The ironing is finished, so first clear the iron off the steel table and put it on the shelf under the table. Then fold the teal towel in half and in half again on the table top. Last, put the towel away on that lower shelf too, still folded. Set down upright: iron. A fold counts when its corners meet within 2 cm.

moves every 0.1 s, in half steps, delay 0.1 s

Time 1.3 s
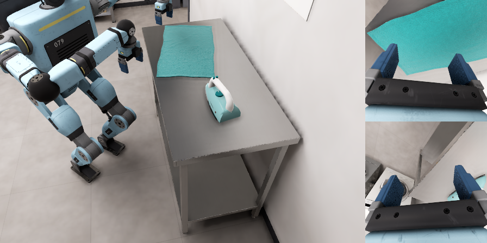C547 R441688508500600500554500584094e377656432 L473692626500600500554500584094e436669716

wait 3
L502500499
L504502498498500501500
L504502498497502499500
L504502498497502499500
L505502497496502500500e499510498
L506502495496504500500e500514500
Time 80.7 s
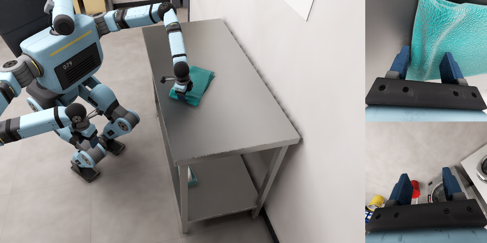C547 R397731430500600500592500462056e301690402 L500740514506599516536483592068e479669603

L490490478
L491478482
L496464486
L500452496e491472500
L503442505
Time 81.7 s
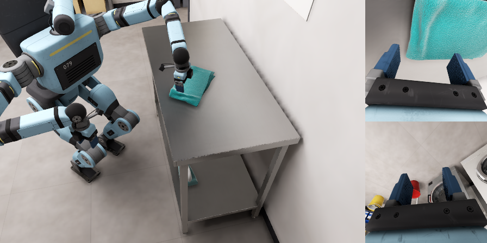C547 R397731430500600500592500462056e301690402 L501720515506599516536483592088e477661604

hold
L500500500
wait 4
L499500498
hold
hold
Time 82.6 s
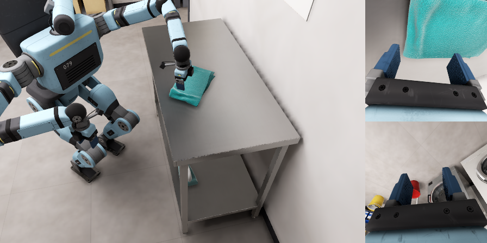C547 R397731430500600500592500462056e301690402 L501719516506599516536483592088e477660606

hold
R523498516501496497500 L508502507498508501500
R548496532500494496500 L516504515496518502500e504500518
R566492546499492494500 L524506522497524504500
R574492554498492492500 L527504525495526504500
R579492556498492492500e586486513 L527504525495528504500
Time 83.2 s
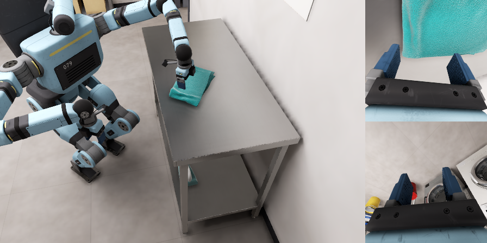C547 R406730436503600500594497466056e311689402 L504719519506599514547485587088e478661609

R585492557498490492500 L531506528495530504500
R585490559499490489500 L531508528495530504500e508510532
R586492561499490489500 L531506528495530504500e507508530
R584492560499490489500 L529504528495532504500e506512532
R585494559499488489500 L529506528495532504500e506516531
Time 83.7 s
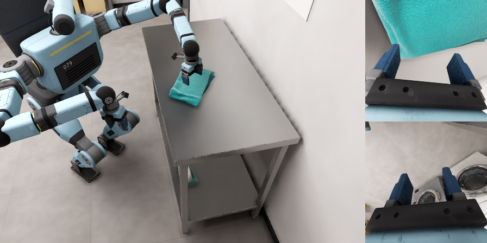C547 R427728451511599499596490473056e335686407 L512721526505600508568491573088e480664618

R585494559498488492500 L531508528495530504500e505514529
R584496560498490492500 L530508526495530504496
R583496558499490489500 L529508528497532504500
R585498557499490489490 L529508528498532501485
R585500559499490489500 L532508529498530501500
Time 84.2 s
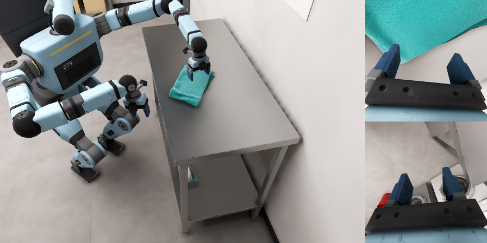C547 R453726469520598500597480485056e358686418 L521723534502600502589497546088e482669626

R584500562499490489481 L532510529499532503486
R584502562499490489500 L530512530499532503500
R585504559498490490491 L531510528498530501486e501510517
R585506559498490490500 L531510528498530501500e501508515
R584506560499490489492 L530512530500532500486e503512512
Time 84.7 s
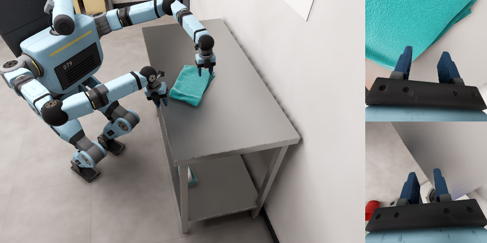C547 R477727486528596501596472494028e379687434 L529726542501600500599499517045e483673631

R584506560499490489500 L530514530500532500500e501510513
R584506560499490489491 L531512528500532500486
R584506560499490489500 L531510528500532500500
R583508558498490490496 L529512528500530500491
R578508554498490490500 L526512527500526500500
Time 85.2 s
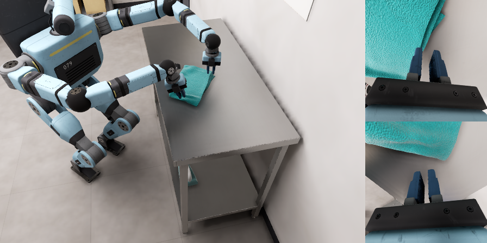C547 R501728503536593504593464503011e395690456 L538729550500600500599500485017e483676634

R570506549499492489495 L525510524502524499494
R555504538498494492500 L519508517502522499500
R544502528499496494500 L515506513500516500500
R525500515500498496500 L509504509499508498500
R508502503
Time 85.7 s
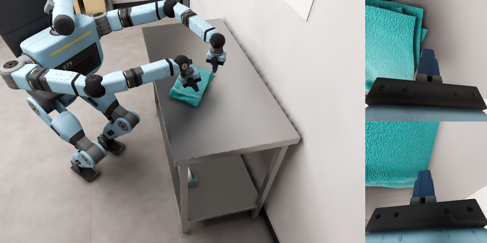C547 R518730516542590506590457510000e405692479 L544732556500600500593500464000e484679636

L499498498500500500500
hold
hold
hold
L500500500
R498500496
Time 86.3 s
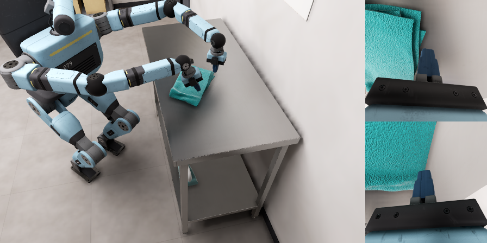C547 R519730516543590506589457511000e405693481 L544732557500600500593500463000e484679636

R499500498
hold
hold
R502516499 L499522503
R502530499 L501542506e502512504
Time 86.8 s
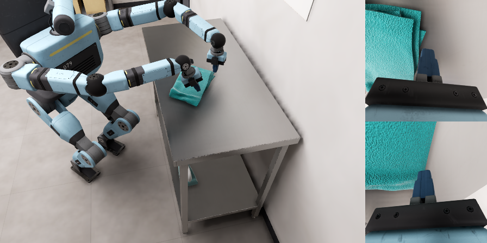C547 R519730516543590506589457511000e405693480 L544732557501600500593499463000e484679636

R502534499 L503548507e503512501
R502530499 L503542505
R500524500499498498500 L499534503500500500500
R500522500 L499526503
R500518500 L500518500
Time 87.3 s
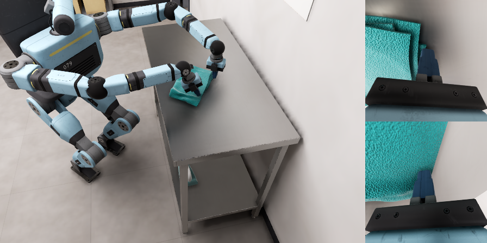C547 R520739516544590506589456512000e405697480 L545744558500600500593500463000e484684637

R500512500 L500514500
R500506500 L500508500
L500504500
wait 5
R501500502
hold
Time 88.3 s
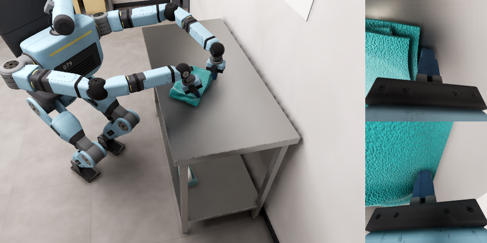C547 R520741516544590506589456512000e405698480 L545746558500600500593500463000e484685637

hold
hold
L500506500501500502500
L500508500
L501508502
L501508506
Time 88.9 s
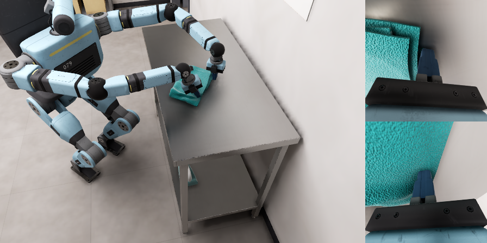C547 R520741516544590506589456512000e405698480 L545746558500600500593500463000e484685637

L502508510
L503508512
L503508512
L502508510
L502508510
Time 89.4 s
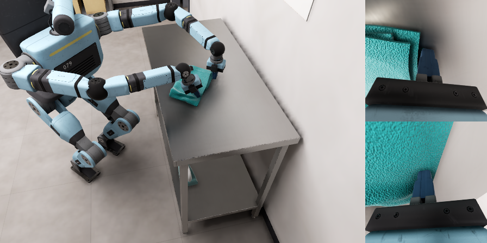C547 R520741516544590506589456512000e405698480 L545746561499600500593500463000e484685638

L502508508
L503508505
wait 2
L503510505
L502510508
L501510513
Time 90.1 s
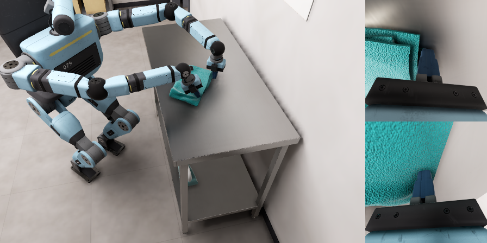C547 R520741516544590506589456512000e405698480 L545746562499600500593500463000e484686639

L502510514
L502510514
L501510513
L501510513
L501510513
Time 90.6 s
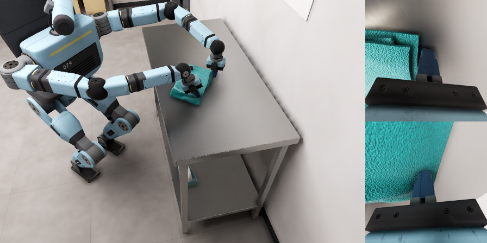C547 R520741516544590506589456512000e405698480 L545746564500600500593500463000e484686642

L501510511e497494508
L502510508
L501510506502500499500
hold
hold
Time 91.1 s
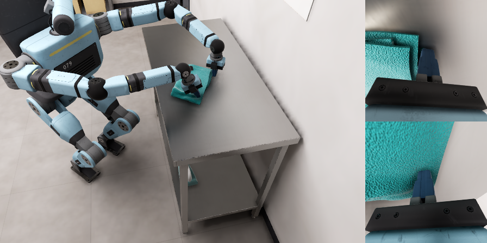C547 R520741516544590506589456512000e405698480 L545746566500600500593500463000e483685643

L502510504500500500500
R502498499 L502508504
R502480499 L502498504
R499458503498500501500 L502486504
R482442509497492504500 L500476504
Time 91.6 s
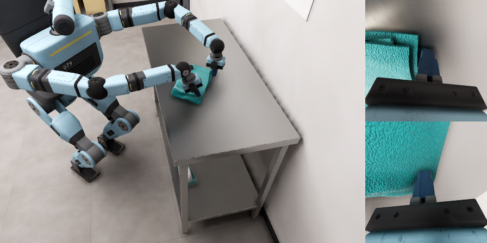C547 R520739516544590506589456512000e405697480 L545746566500600500593500463000e483684644

R463438515498484505500 L498470505498500501510
R446458521496476506500 L493470514495500503508
R431486528493468508500 L491472522490500502513
R424498531494464510500 L489476529488500503500
R424500531494464510500 L487478533487500506510
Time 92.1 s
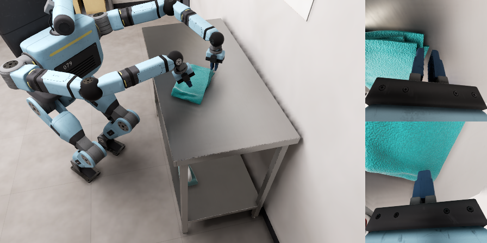C547 R506727522537592510587462533000e402690471 L544738571498600495593499463013e482683649

R424500531494464510500 L485486538486500507500
R422502532492466511500 L483494543481500507509e483506559
R424502531492466511500 L484498545482500509500
R424500531494464510500 L484496545482500509509
R423500530494464510500 L483498543482500509500
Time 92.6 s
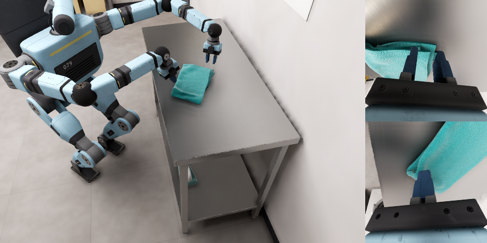C547 R485727530525596513573472562000e397688460 L539735582492597479593500463039e478684665

R423500530494464510500 L483496543483500506507
R421500530494466512500 L484496541485500505500
R421500530492466511500 L487496537486500507506
R425500529492464511500 L488498535487500506500
R427500528494466510500 L489498532487500506504
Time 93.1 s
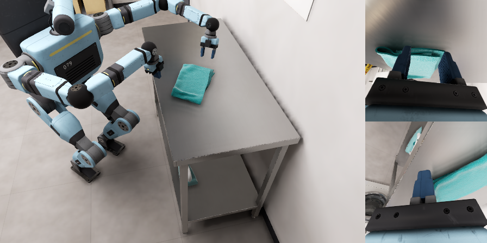C547 R464726538513598512550483585000e395687456 L535734593486592465593500464053e471688679

R434500524495470509500 L490496527489502505500
R444500522495474509500 L492498521493500503503
R458500518496480506500 L492500517493500503500
R470500512495486504500 L494500516493500503500
R483500506 L496498511
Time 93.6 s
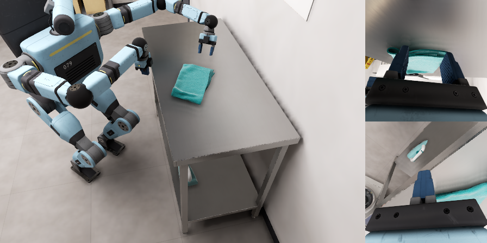C547 R448726544504599510529490595000e394686455 L533733600483588456593500463060e466691687

R495502503501498502500
hold
hold
L503500492503510496500
L507498481504518494500e519490474
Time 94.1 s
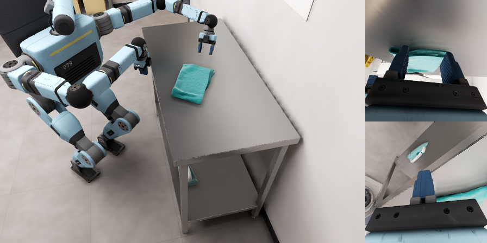C547 R447726545502600510527490596000e394686455 L532733601482588456593500463060e466691688

L509494472507524492500e521482466
L511492471509530491500
L510492469509532491500
L511496468508532489500
L513494467508534489500
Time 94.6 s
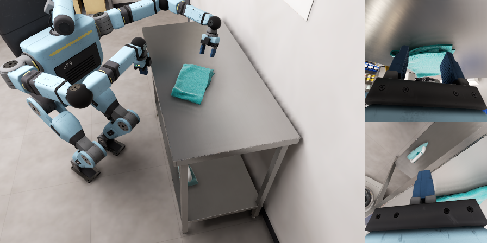C547 R447726545502600510527490596000e394686455 L535731593479592468579497439060e472688678

L511492468511534490500
L511494468510532489500
L513494467508532489500
L513492467509534491500e515484453
L513492467510534489500e515484453
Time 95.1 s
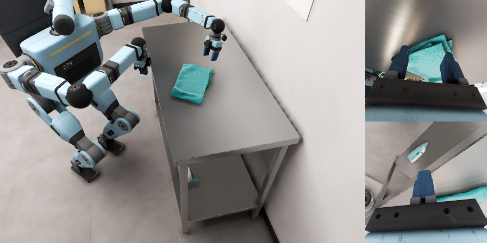C547 R447726545502600510527490596000e394686455 L538730585480596481558496418060e478686665

L511494466508532489500e513486456
L511498468506532490500
R500500500 L511502468506534490500
L510506469504534489500
L511512471502534490500
